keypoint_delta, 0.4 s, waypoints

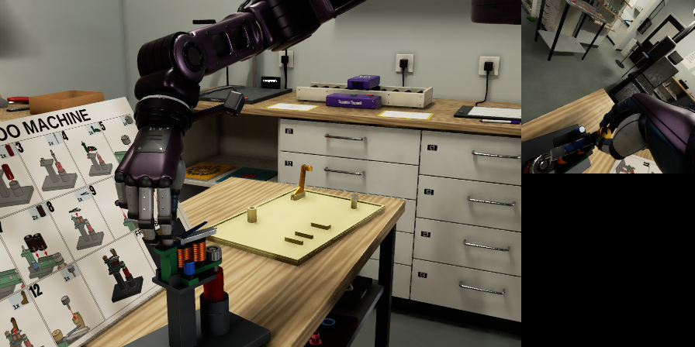R -106 235 602, 0 100 0, -14 0 -99, 12, tips 13 28 104, 20 52 105, 5 52 105, -8 34 53, -17 33 48. Base. Camera 402, 0 27 96, 100 0 0

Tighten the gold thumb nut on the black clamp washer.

R501501500508499483489499516t503519493i499490497m500491496r500500497l500500497 B500500500
